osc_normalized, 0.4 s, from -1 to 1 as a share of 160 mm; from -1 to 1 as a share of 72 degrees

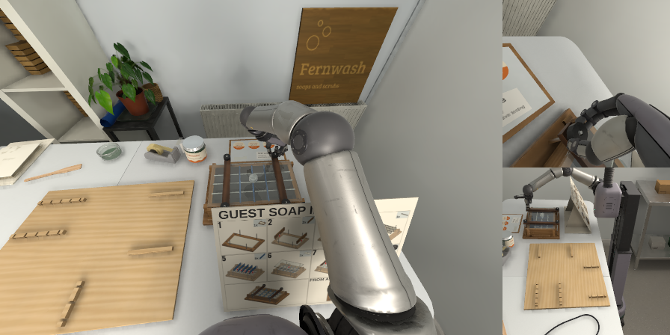R 595 -149 102, 0 0 -100, 4 -100 0, 19, tips 13 23 104, 20 54 105, 6 55 105, -8 36 47. Base. Head -6 49. Camera 130 -8 563, 66 -6 -75, -10 -100 0

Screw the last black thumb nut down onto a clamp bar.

[0.000, 0.003, -0.001, 0.001, 0.000, -0.092, 0.90, 0.000, 0.000, 0.000, 0.000, 0.000, 0.000, 0.000, 0.000, 0.000, 0.000, 0.000, 0.000, 0.000, 0.000, 0.000, 0.000, 0.000]
